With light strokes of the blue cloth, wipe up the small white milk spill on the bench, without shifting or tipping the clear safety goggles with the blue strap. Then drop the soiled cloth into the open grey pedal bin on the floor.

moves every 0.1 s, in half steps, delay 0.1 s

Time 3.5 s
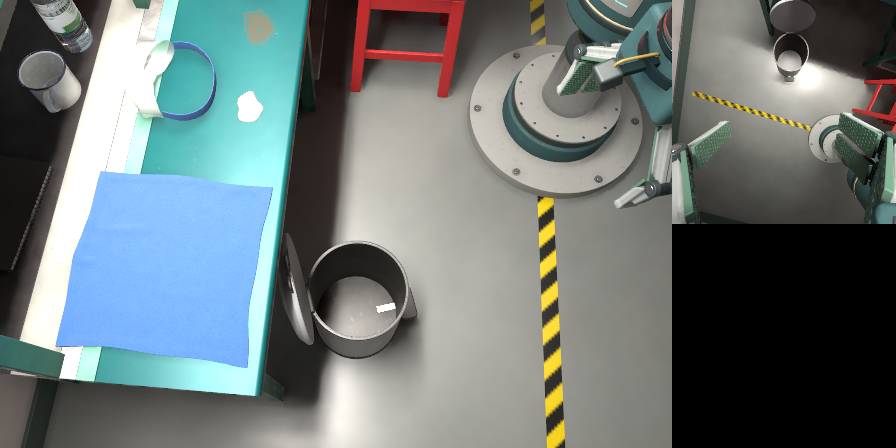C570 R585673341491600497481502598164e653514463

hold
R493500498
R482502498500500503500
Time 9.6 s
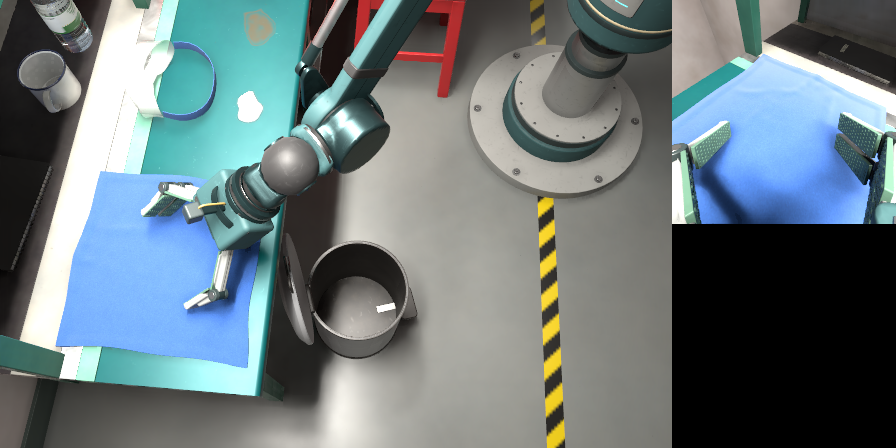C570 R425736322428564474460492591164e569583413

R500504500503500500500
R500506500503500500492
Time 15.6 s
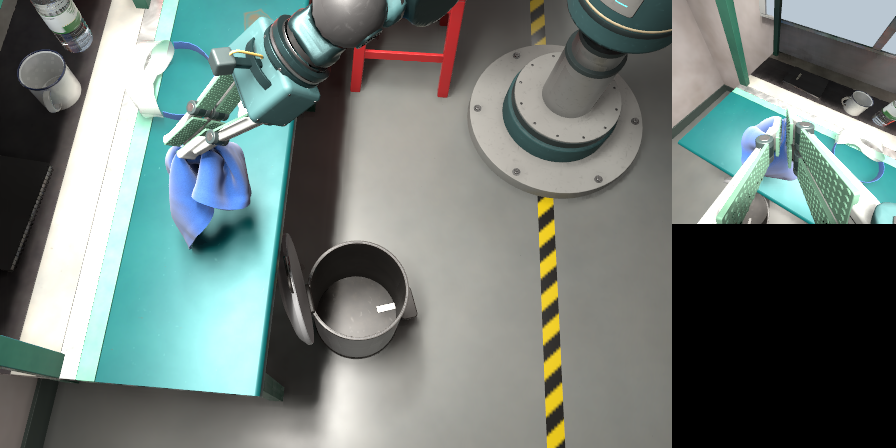C570 R447679350426564480467491594007e600538440

R561500591500506500500
R561502593501508499500
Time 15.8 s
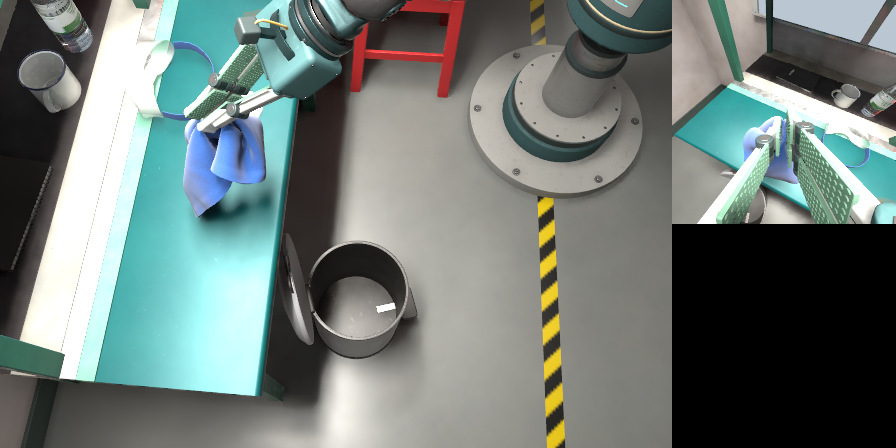C570 R456678363425563481469492595007e608531448

R561504593
R561510591501508499500
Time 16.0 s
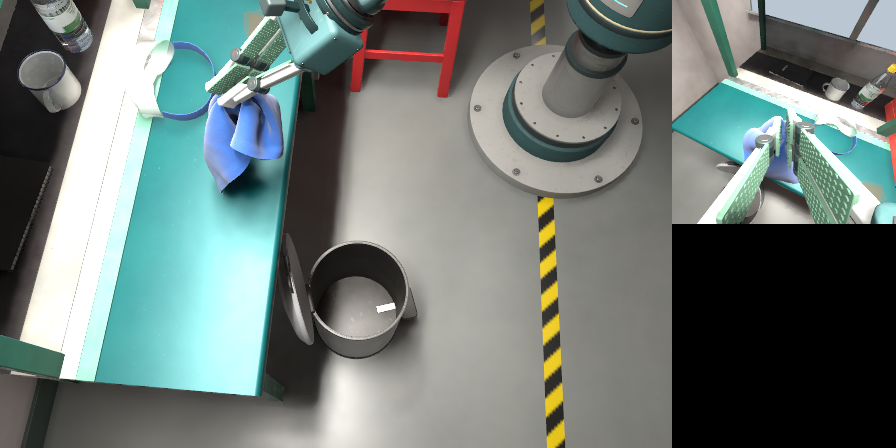C570 R461679370425563483471492595007e610529450

R561522588500508497500
R557542581502508496500
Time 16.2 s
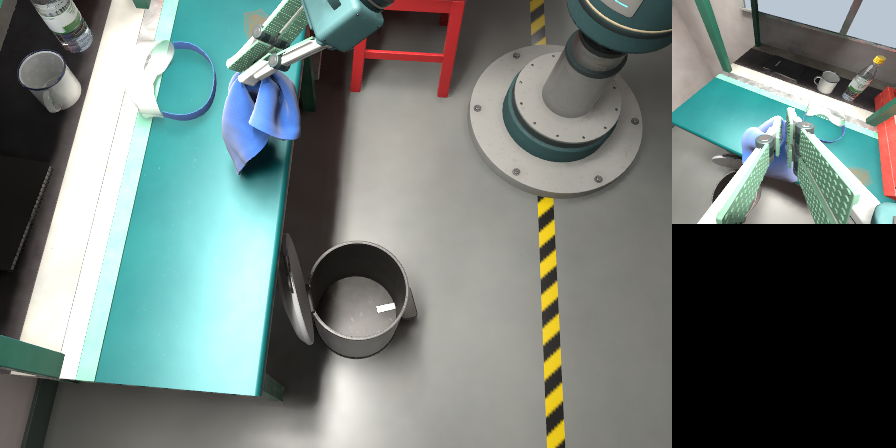C570 R469681382424563484473492596007e616525457

R551560571503508497500
R536584543503508497500
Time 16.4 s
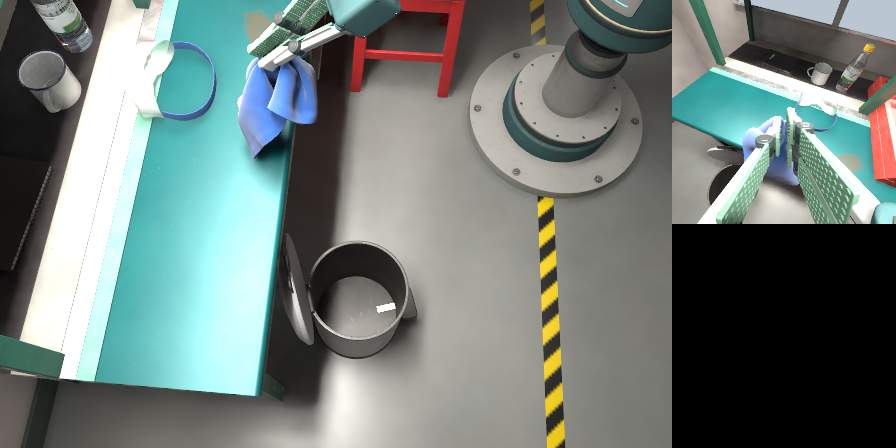C570 R475687390424563485475492596007e616525457

R518602524
R493610510
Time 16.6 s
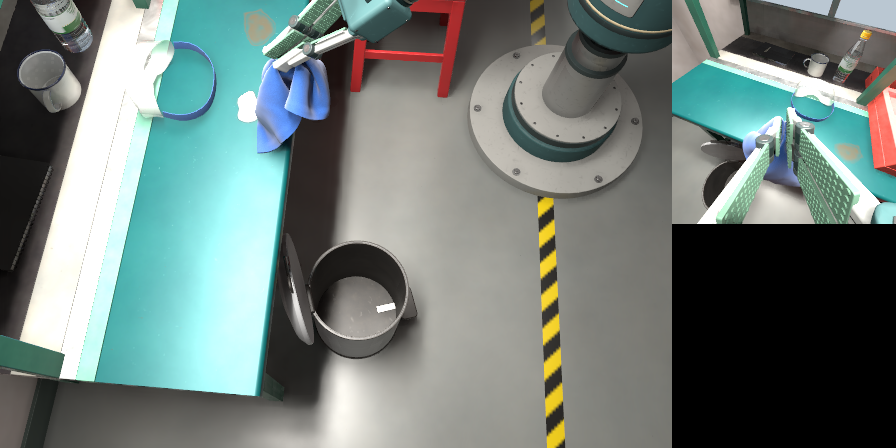C570 R477695393423563486476492597007e613526456

R472604508
R450594509
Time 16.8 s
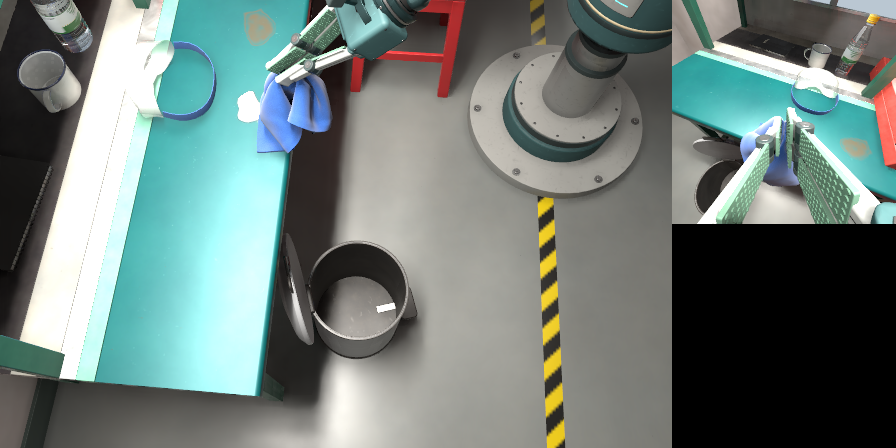C570 R476707394423562487477492597007e603532450

R437578513
R439558511
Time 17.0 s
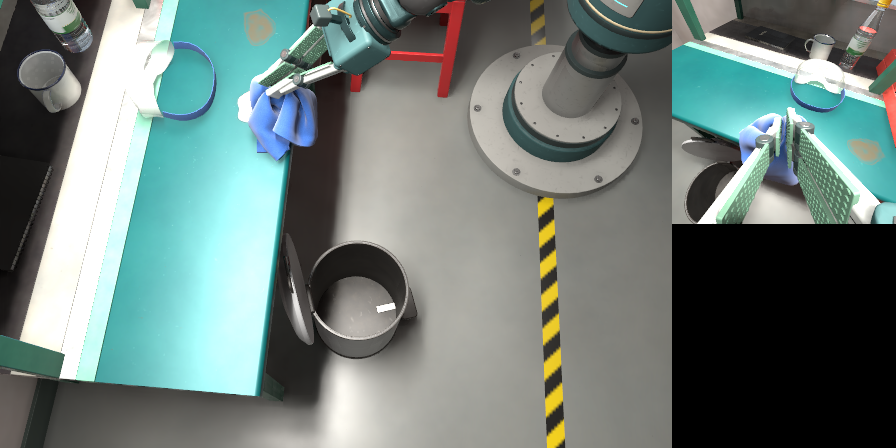C570 R467719395423563487477491597007e589543444

R446540510
R463524508
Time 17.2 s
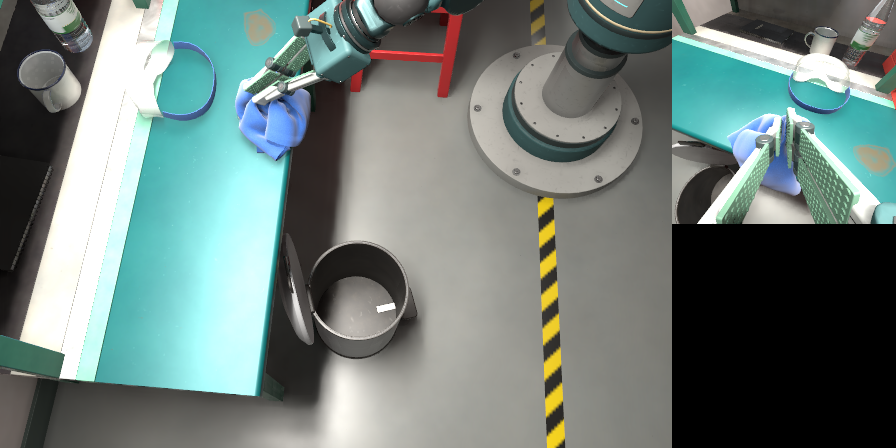C570 R461723396424564487477491597007e583547443

R477514505
R490504504
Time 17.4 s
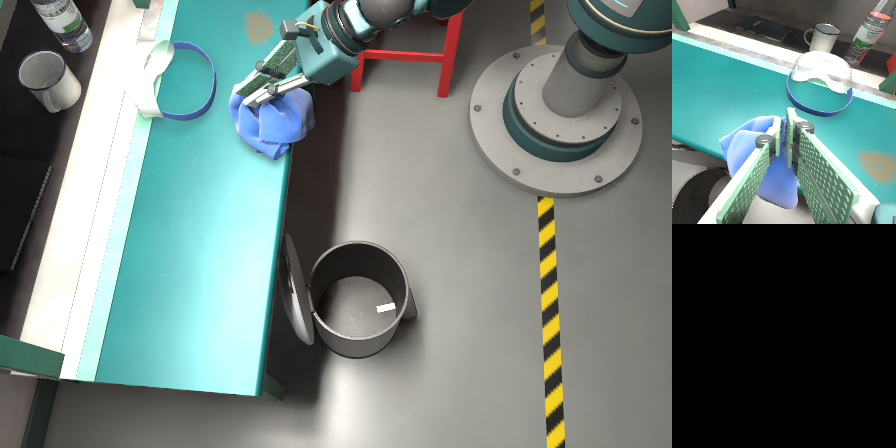C570 R459725397424564488477491597007e582549443

hold
hold
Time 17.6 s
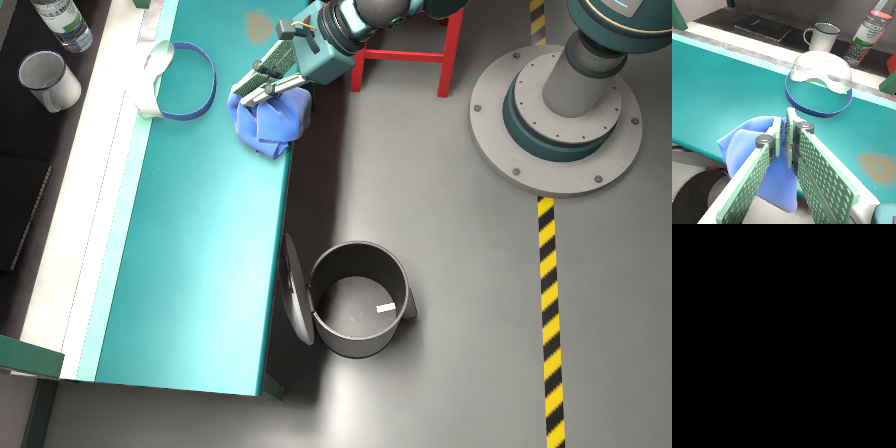C570 R458725397425564488477491597007e581549444

hold
hold
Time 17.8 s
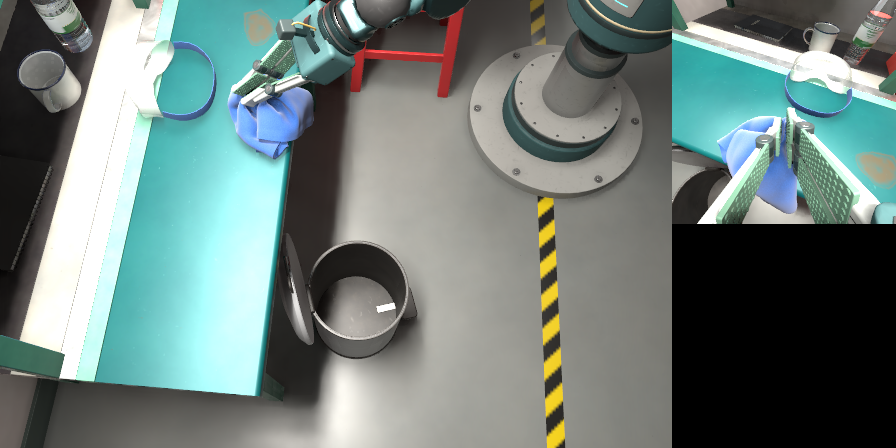C570 R458725397425564488477491597007e581549444

hold
hold
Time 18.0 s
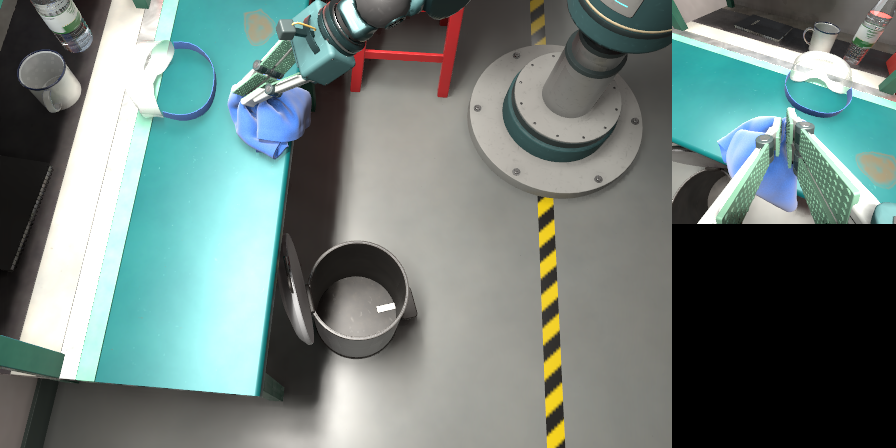C570 R458725397425564488477491597007e581549444

hold
hold
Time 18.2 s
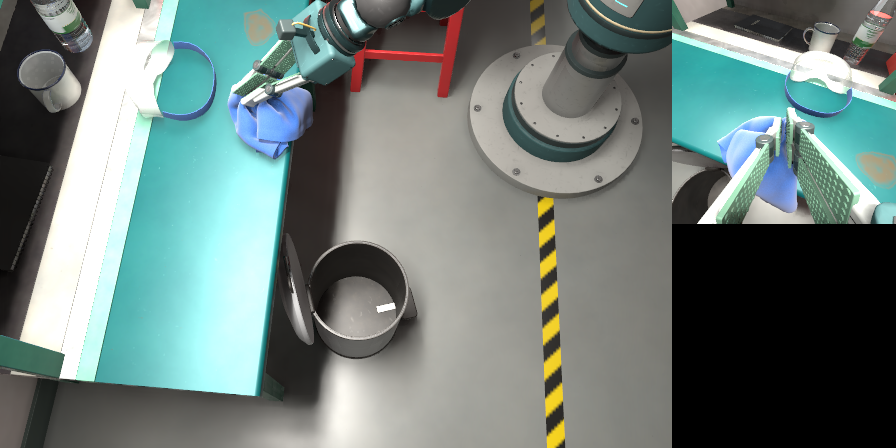C570 R458725397425564488477491597007e581549444

hold
hold
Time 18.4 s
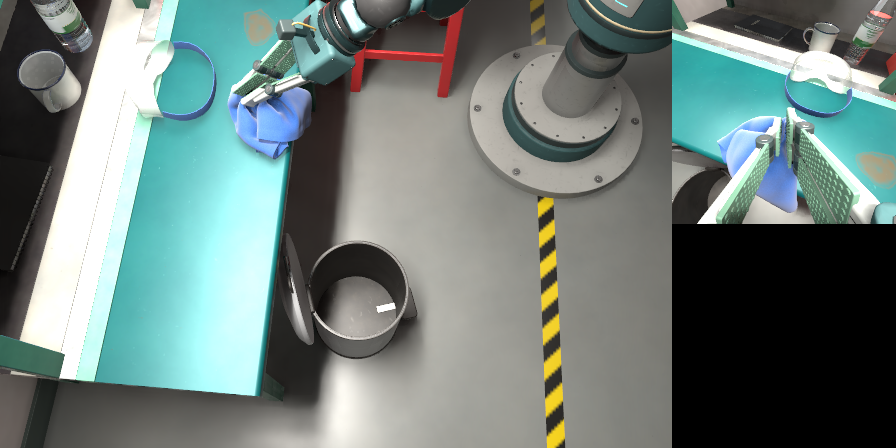C570 R458725397425564488477491597007e581549444

hold
hold
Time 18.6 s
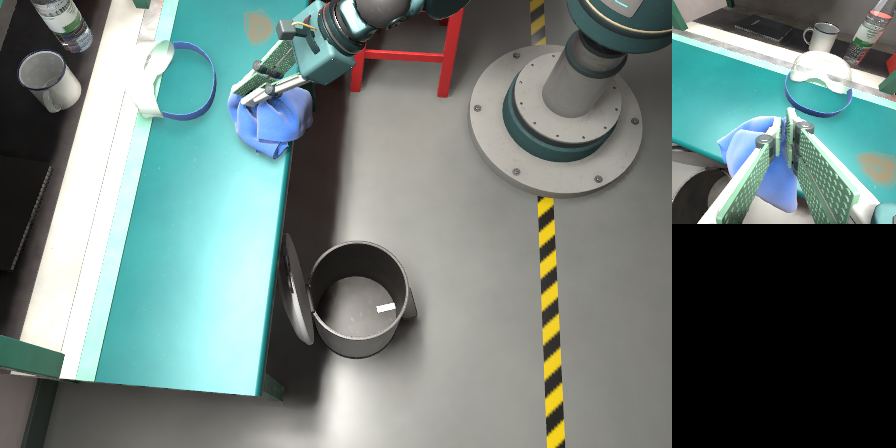C570 R458725397425564488477491597007e581549444

hold
hold
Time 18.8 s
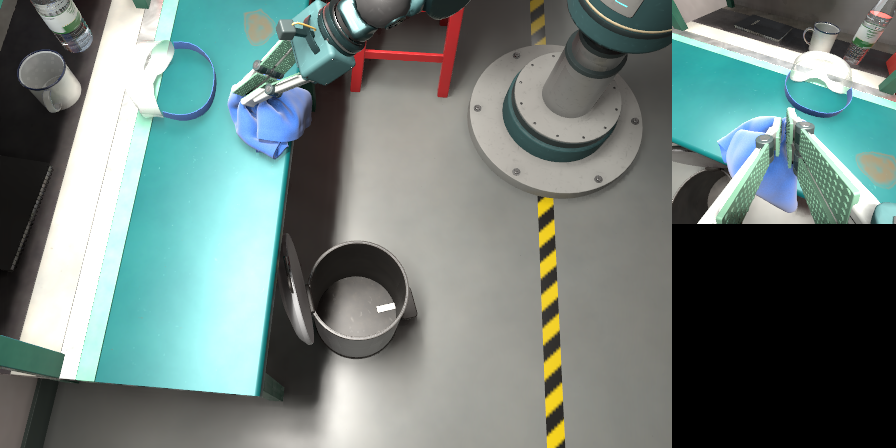C570 R458725397425564488477491597007e581549444

hold
hold
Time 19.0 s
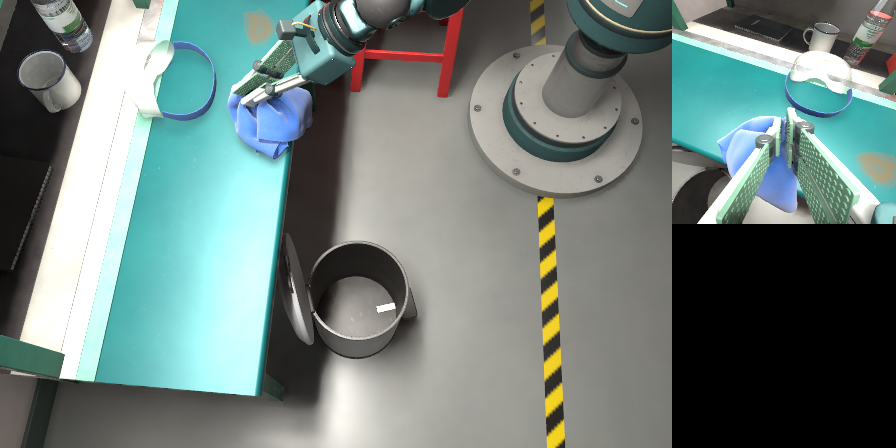C570 R458725397425564488477491597007e581549444

hold
hold
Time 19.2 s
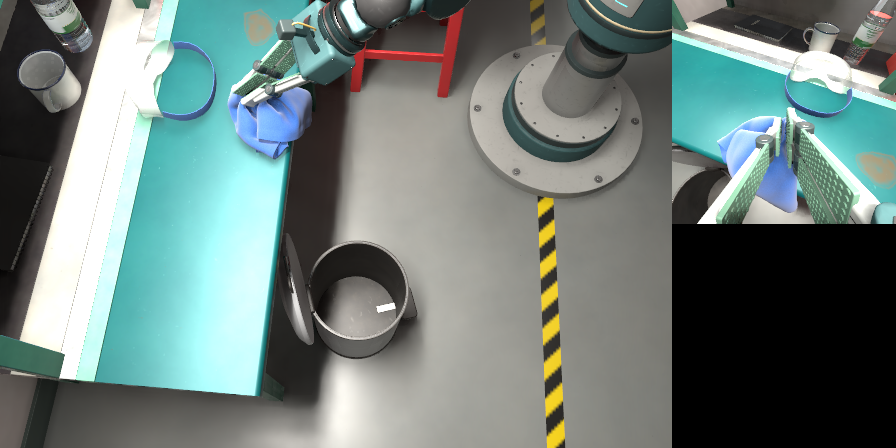C570 R458725397425564488477491597007e581549444

hold
R492506474
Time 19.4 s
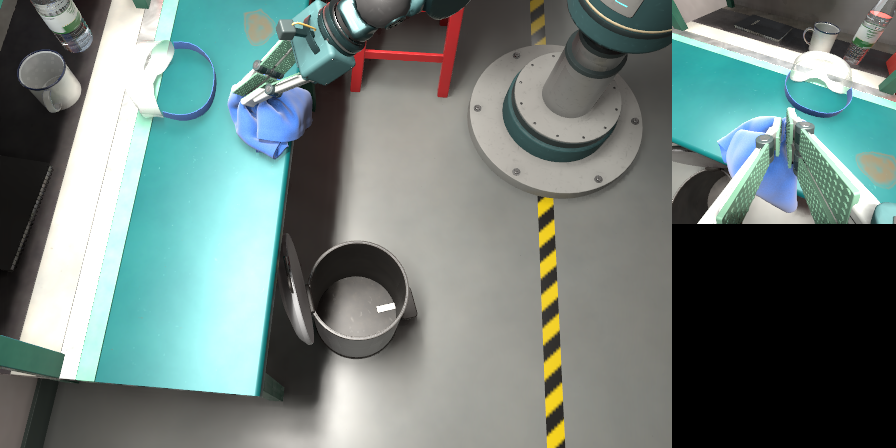C570 R458725397425564488477491597007e581549444

R486510450
R483512439
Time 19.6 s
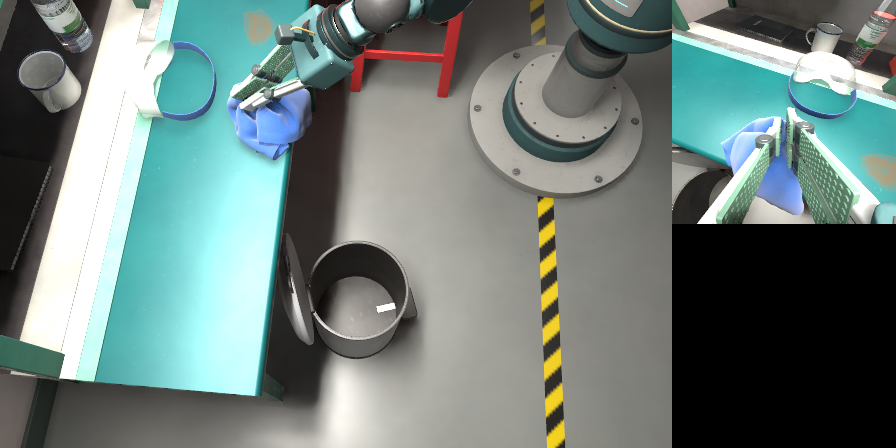C570 R456726392425565488477491597007e580551441

R487510446
R492508480
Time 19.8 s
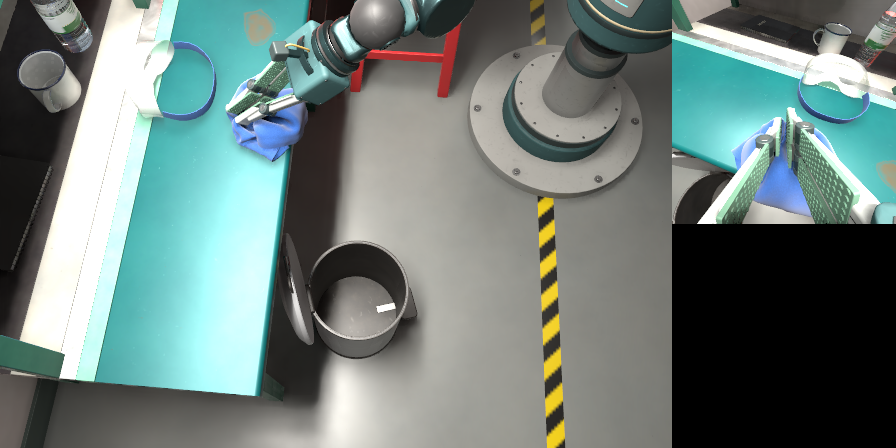C570 R455727387425565488477491597007e580552439

R498504524
R506502558
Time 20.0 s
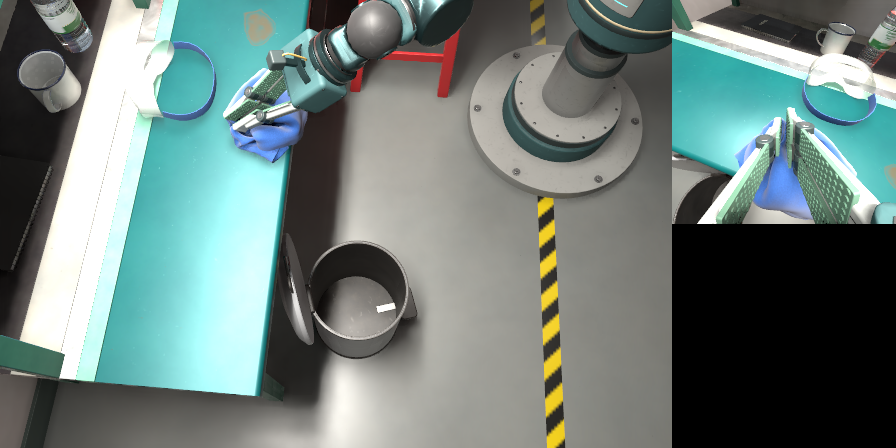C570 R455728387425565489478491597007e580554437

R508504578
R510502589
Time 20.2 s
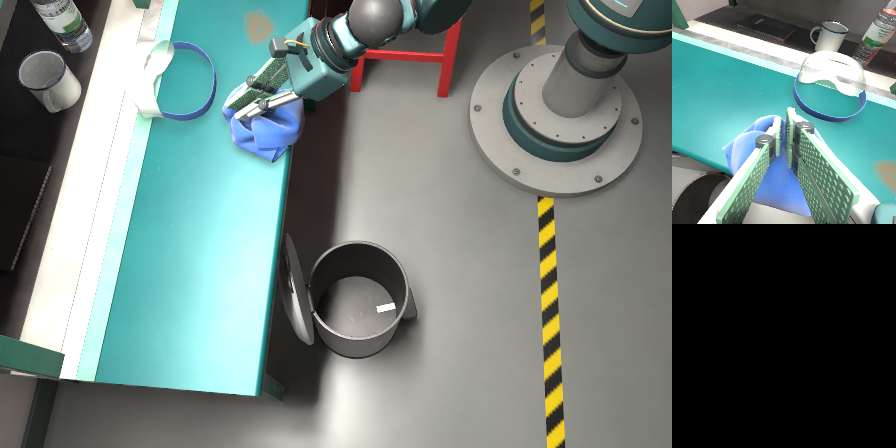C570 R456728396424564488477491597007e578552442

R511504584
R510504565
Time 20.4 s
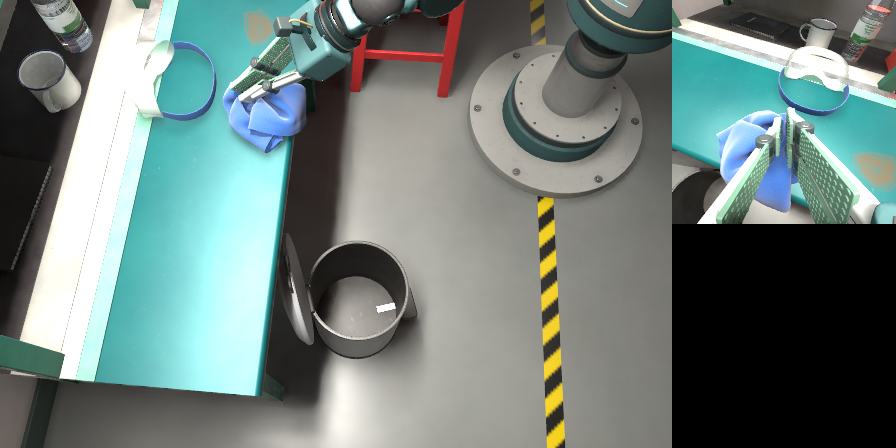C570 R457728403424564487477492597007e578551445

R507504540
R500502506
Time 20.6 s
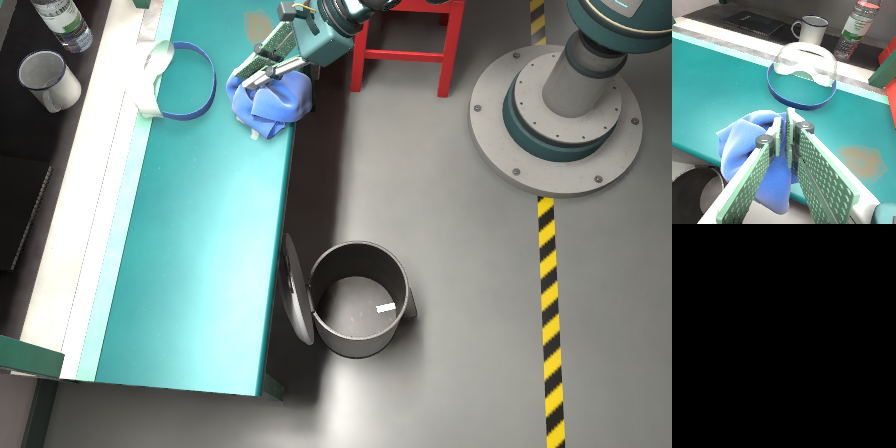C570 R458729410424564487476492597007e576550449

R494502473
R489504442
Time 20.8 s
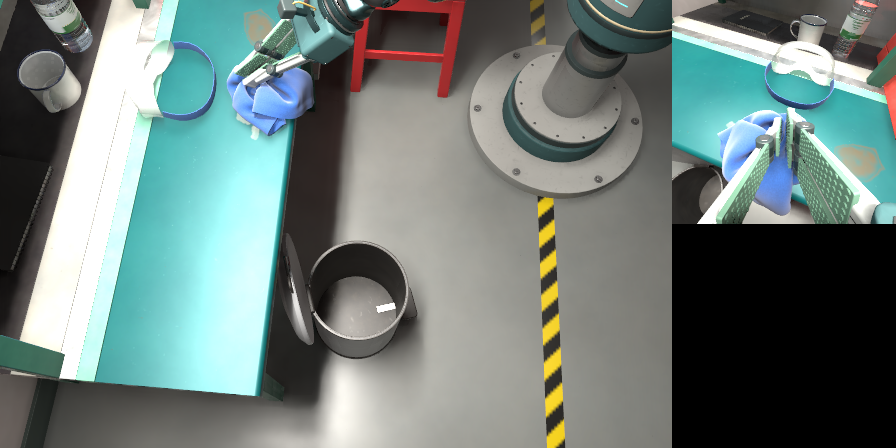C570 R457729408424564487477492597007e577551448

R485504423
R485504415
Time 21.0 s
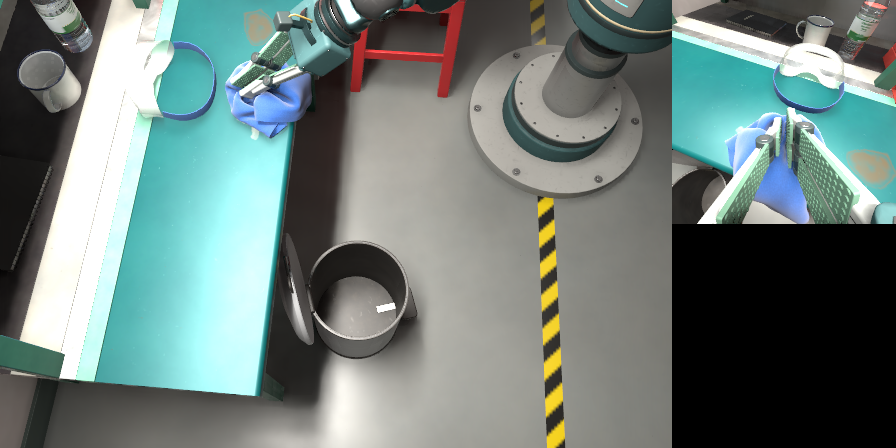C570 R456729400425565488477491597007e577552444

R485500418
R489500433
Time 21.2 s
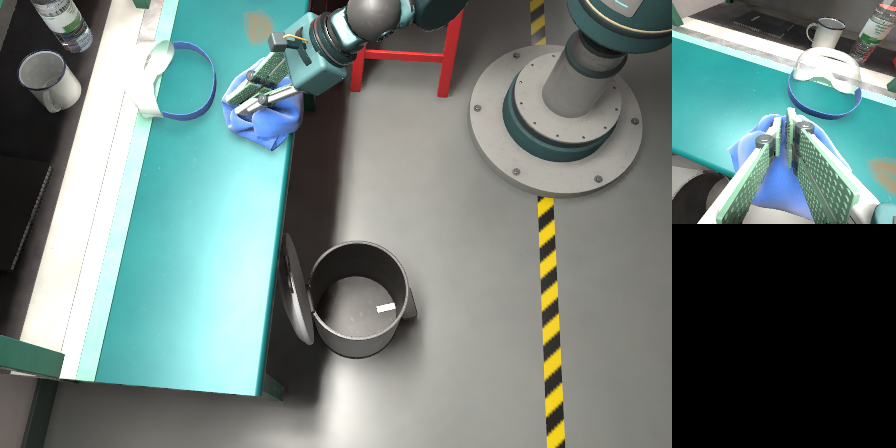C570 R454729393425565488477491597007e577553441

R494500459
R499500496
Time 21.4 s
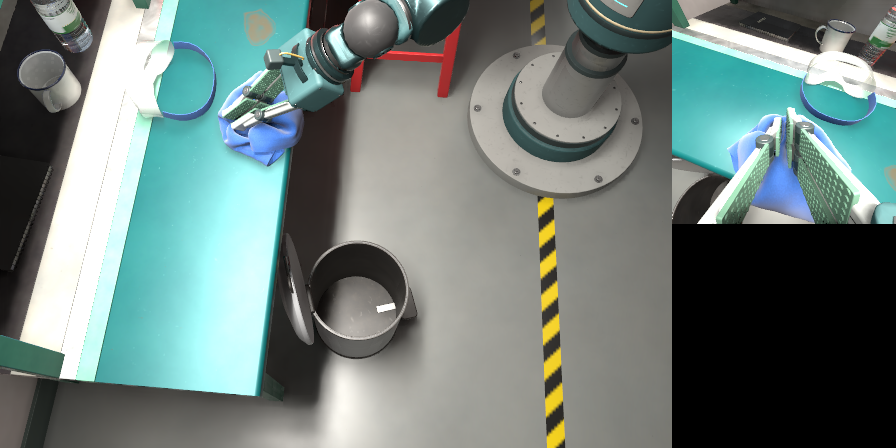C570 R453729386425565489478491597007e578555437

R504502527
R510502557
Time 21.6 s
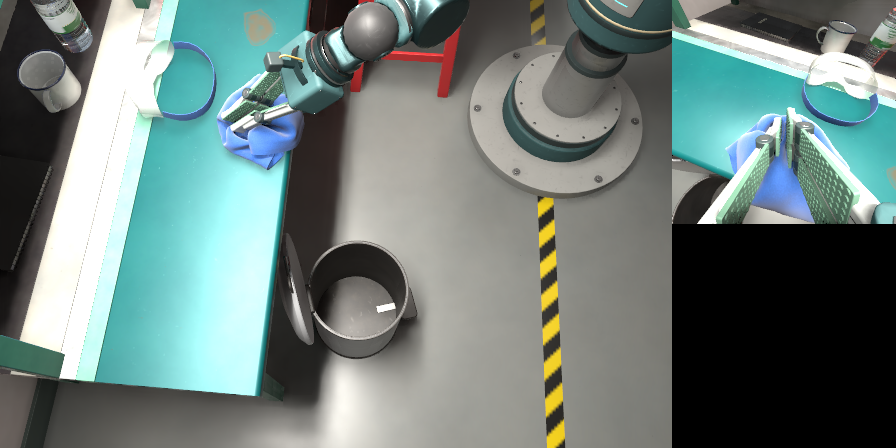C570 R454729388425565488477491597007e578555438

R514500578
R518500585
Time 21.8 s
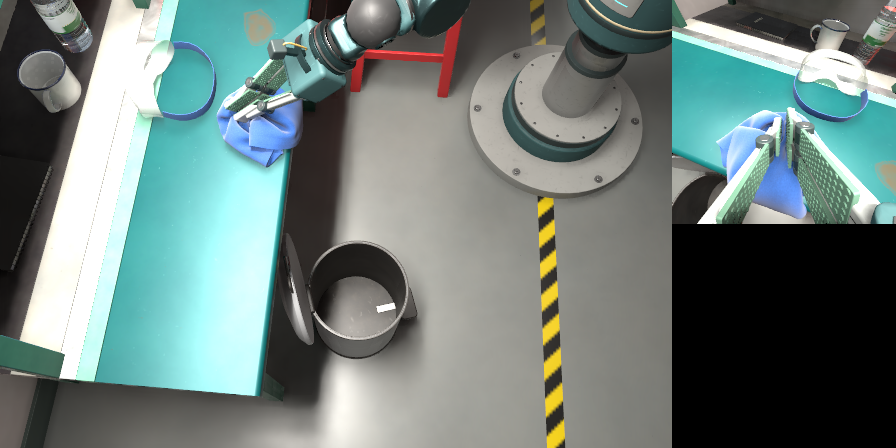C570 R455729396424564488477491597007e577553442

R518500582
R514500564
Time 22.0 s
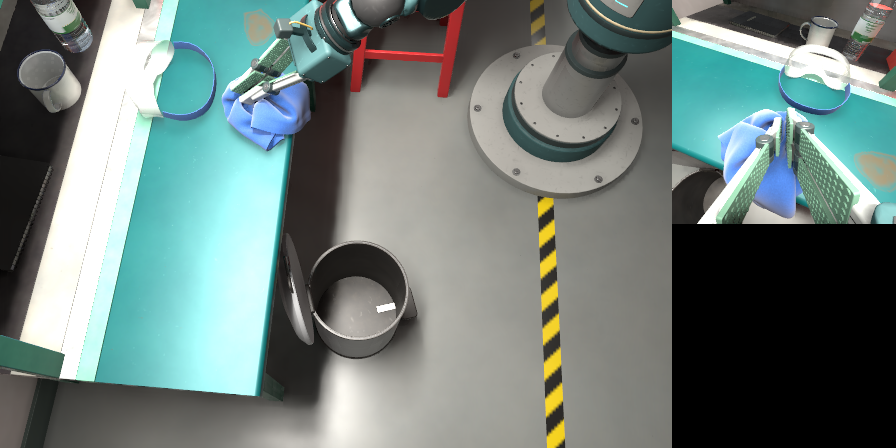C570 R457729405424564487477492597007e577551447

R510502540
R504502504
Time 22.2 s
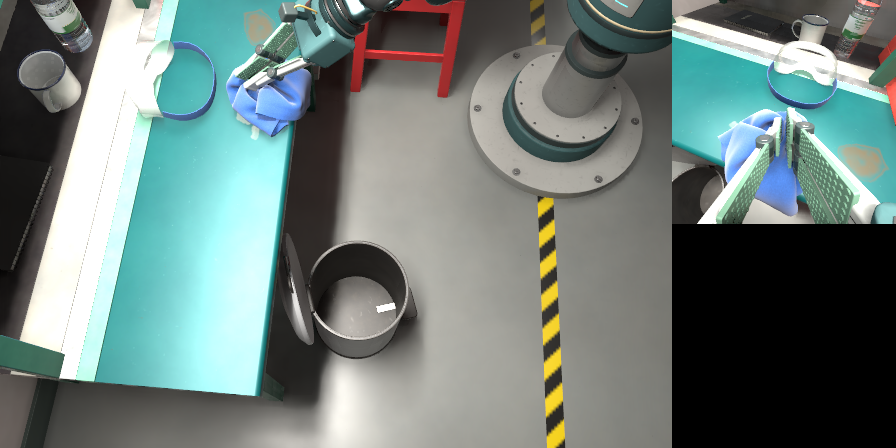C570 R458729410424564487476492597007e576551448

R499500473
R496500440
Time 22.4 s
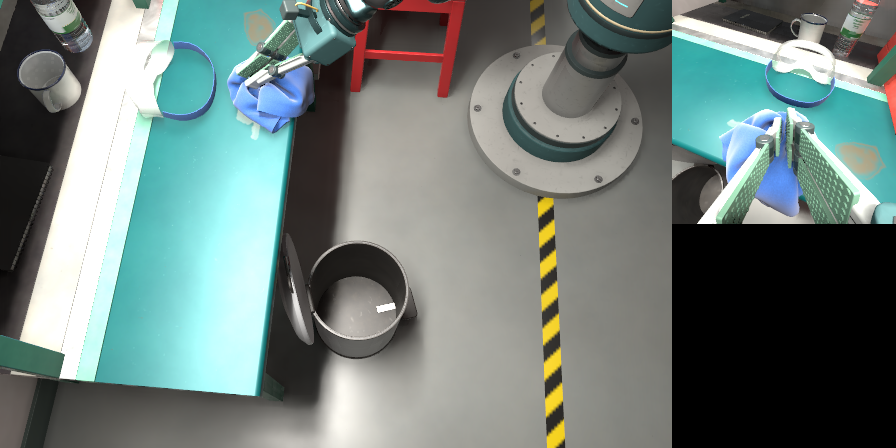C570 R459729409424564487477492597007e576551449

R492498422
R500484407
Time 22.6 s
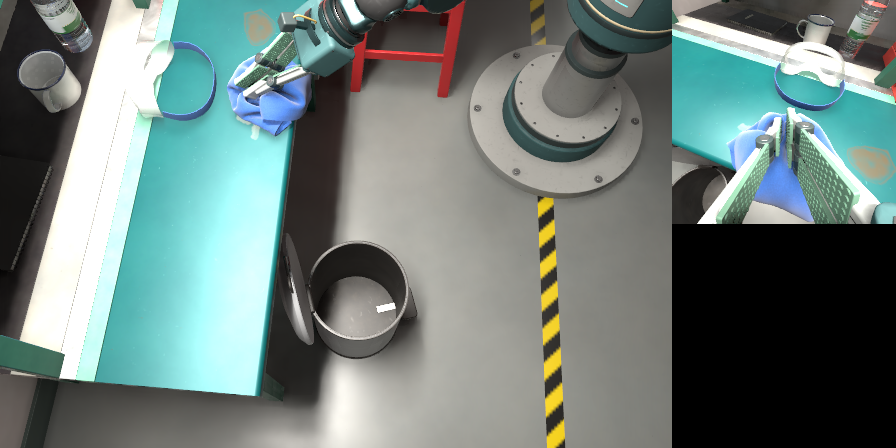C570 R458729399425565488477491597007e578552443

R508464407
R516436424
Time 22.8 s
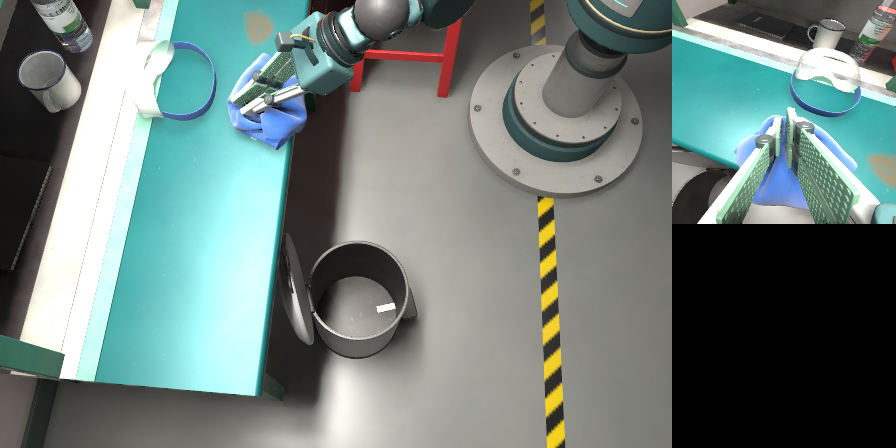C570 R458727391425565488477491597007e580551441

R517412448499498501500
R519400468497492503500
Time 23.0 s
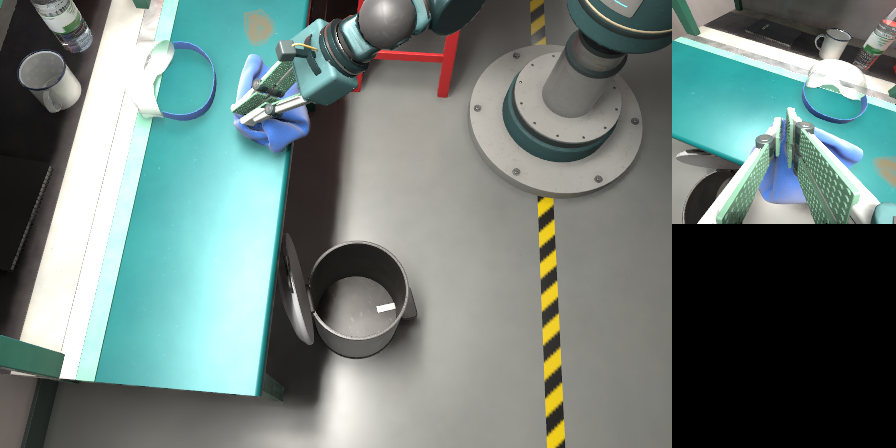C570 R461716382425566489477491597007e590544440

R522398479497488503500
R534400478498488504500
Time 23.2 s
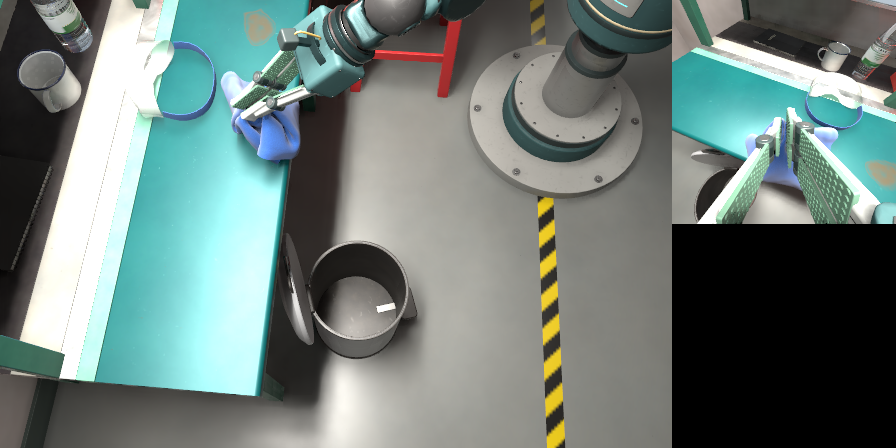C570 R463704380426566486473491596007e598537445

R546408470498488504500
R555418462498488504500
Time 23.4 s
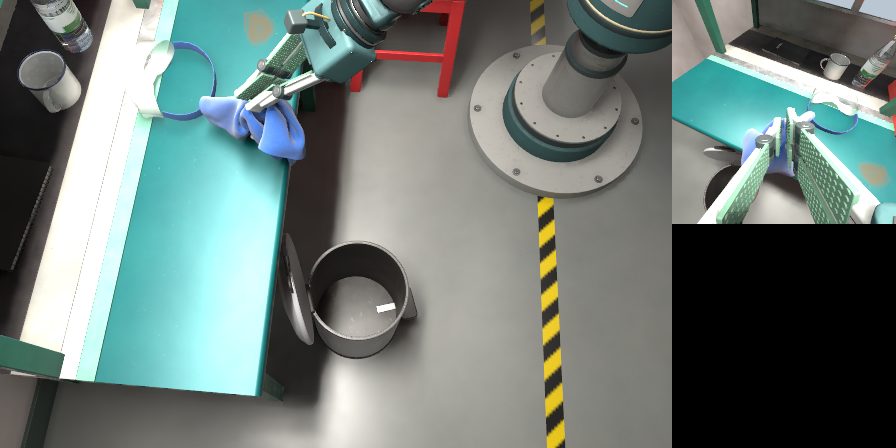C570 R468694376427566483469490595007e607531449

R562428458498488504500
R563442456497490506500
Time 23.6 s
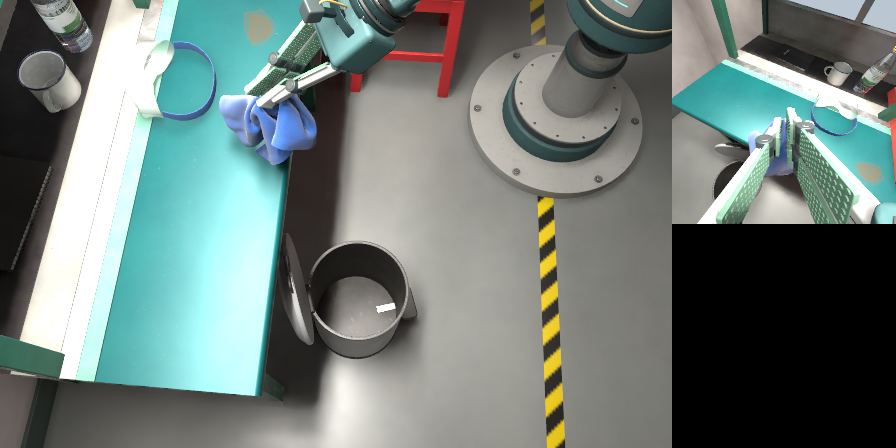C570 R475686372427566480466490593007e615526452

R556454460497490503500
R540470470497492503500
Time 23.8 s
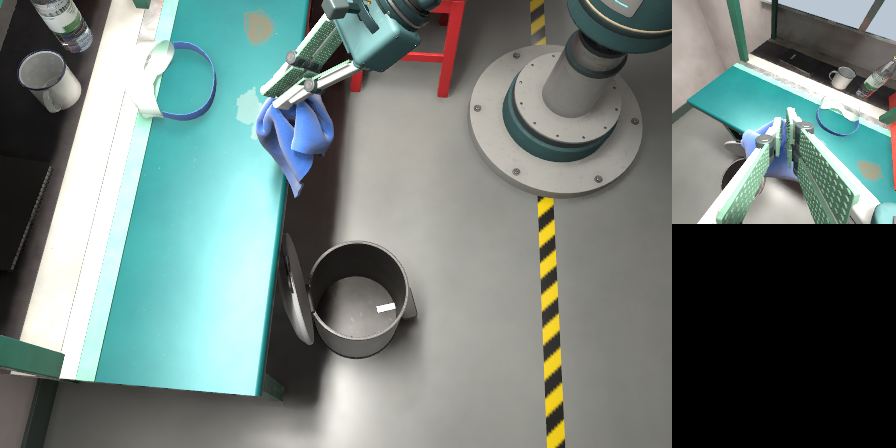C570 R480681368427565478464490593007e618525453

R523484484497494503500
R510494493
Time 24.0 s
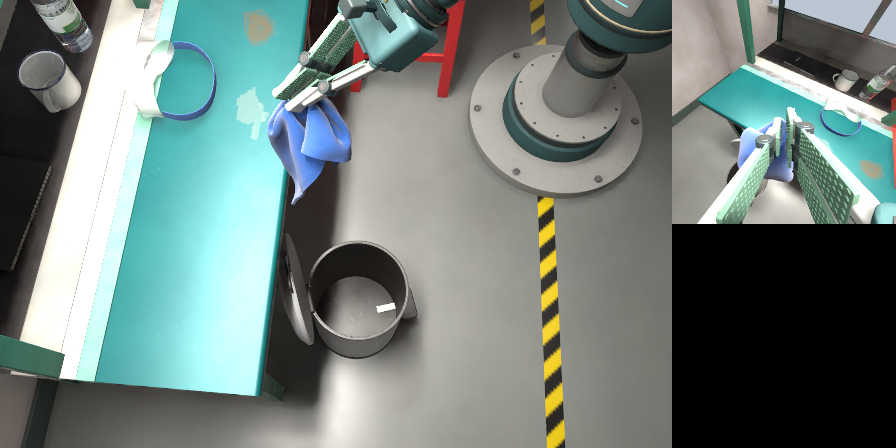C570 R484678365427564476462491592007e623523455

hold
R500500500
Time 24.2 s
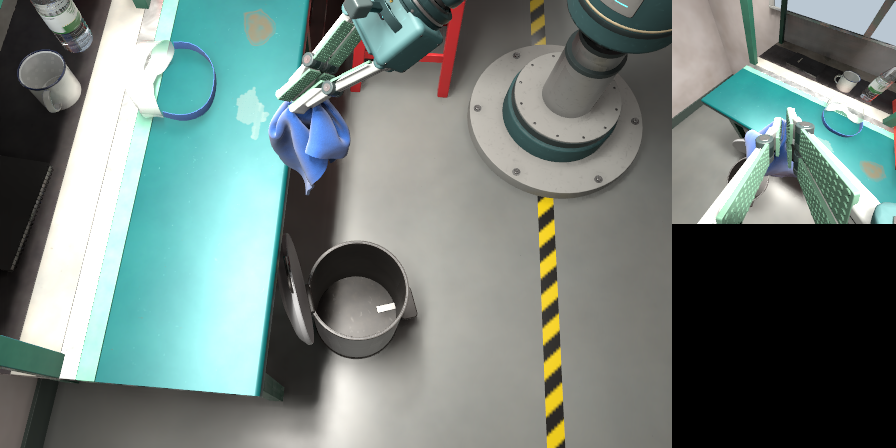C570 R485678365427564476461491592007e624522455

R500500500500498500500
hold
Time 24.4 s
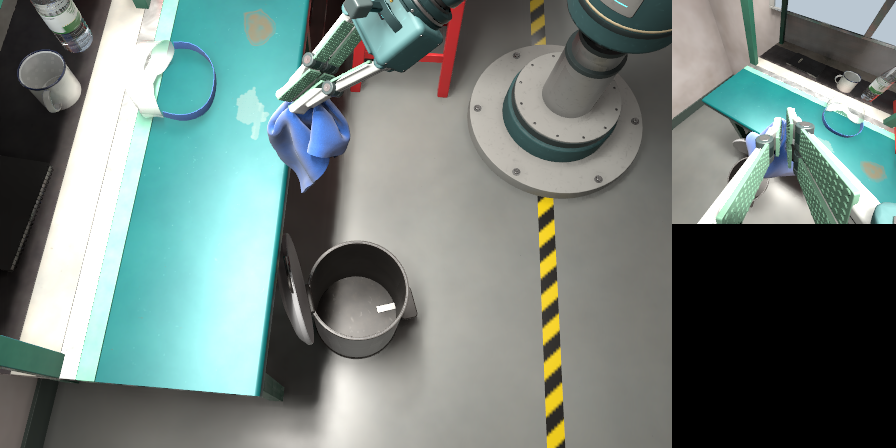C570 R485678365427564476461491592007e624522455

hold
hold
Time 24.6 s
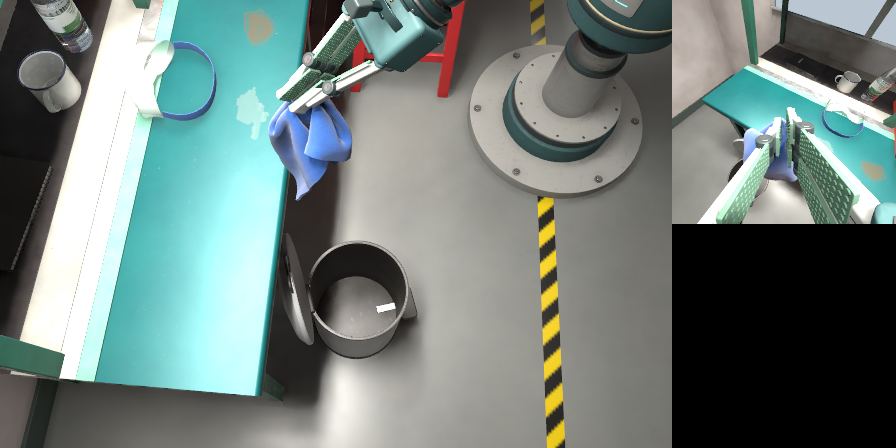C570 R485678365427564476461491592007e624522455

hold
hold
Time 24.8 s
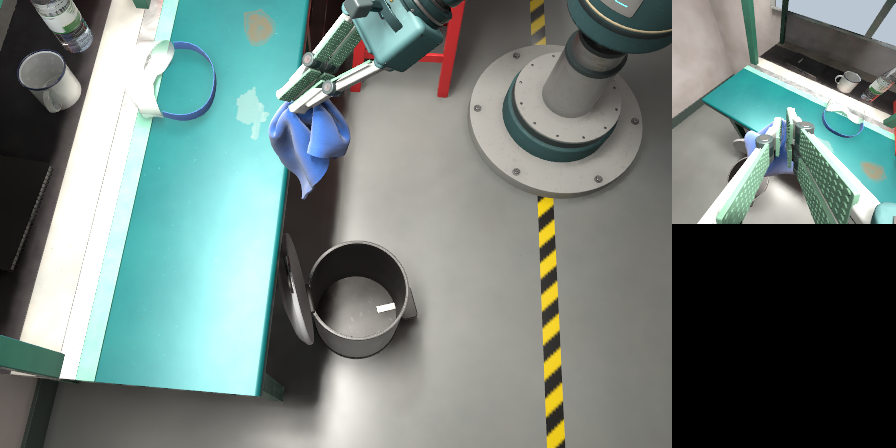C570 R485678365427564475461491592007e624522455

hold
hold
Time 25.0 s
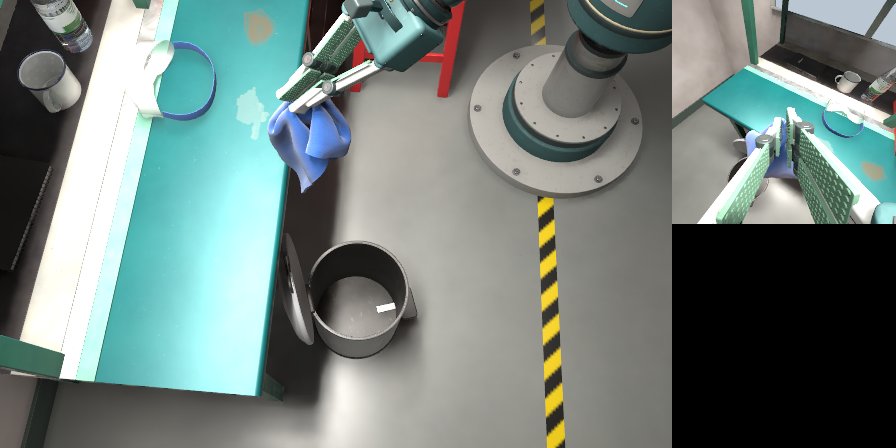C570 R485678365427564475461491592007e624522455

hold
hold
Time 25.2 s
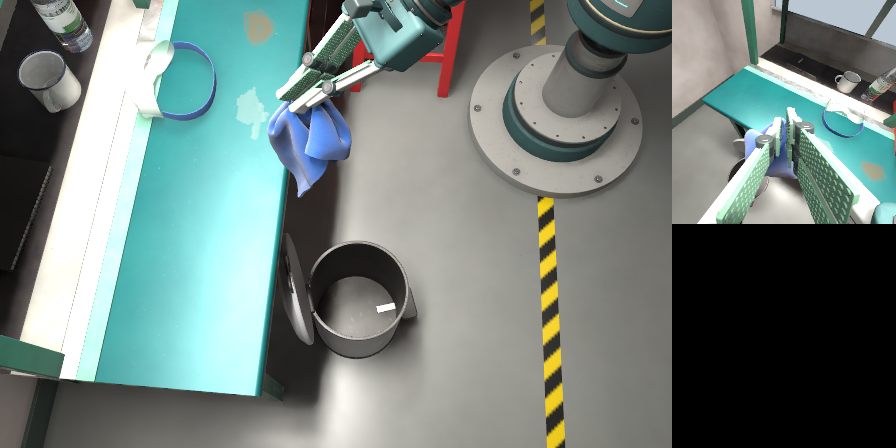C570 R485678365427564475461491592007e624522455

hold
hold
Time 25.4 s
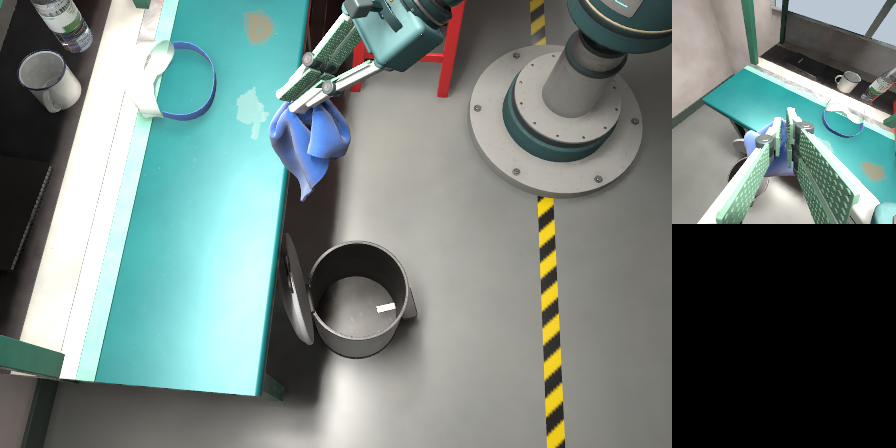C570 R485678365427564475461491592007e624522455

hold
hold
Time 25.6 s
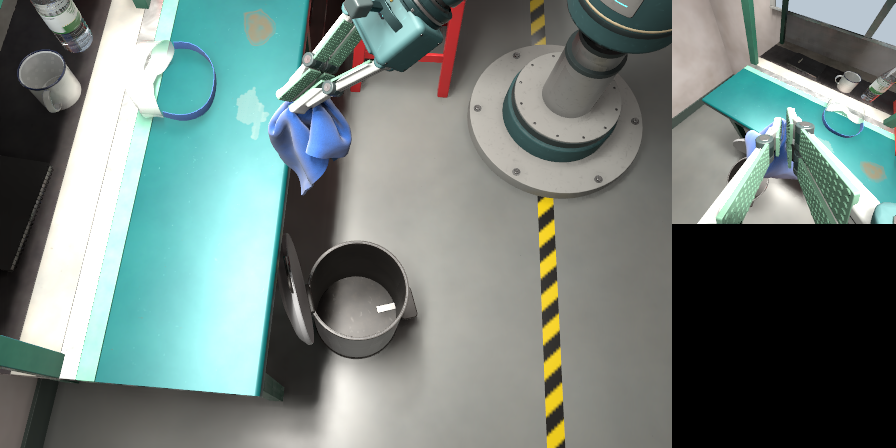C570 R485678365427564475461491592007e624522455

hold
hold
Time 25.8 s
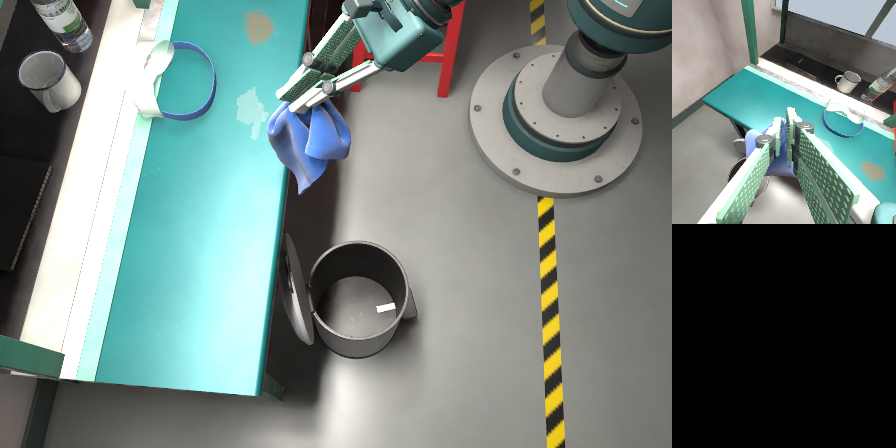C570 R485678365427564475461491592007e624522455

hold
hold
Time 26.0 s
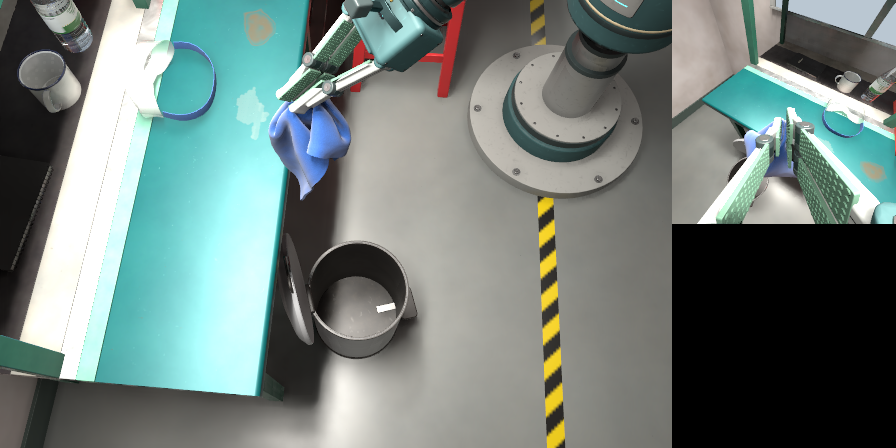C570 R485678365427564475461491592007e624522455

hold
hold
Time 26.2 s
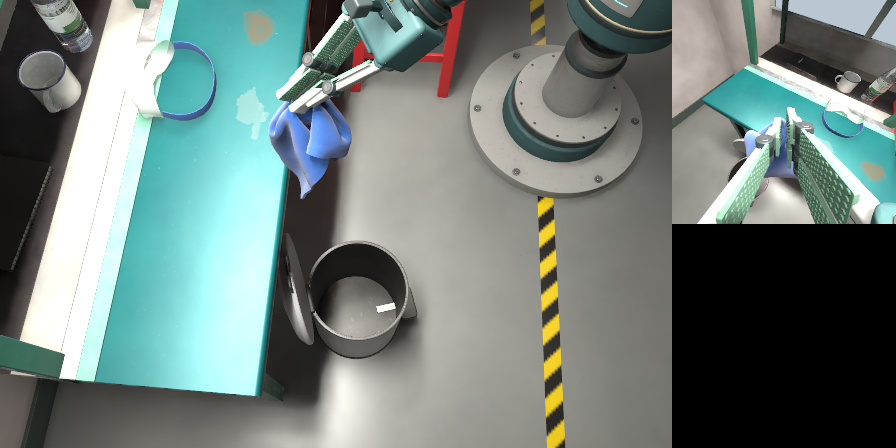C570 R485678365427564475461491592007e624522455

hold
hold
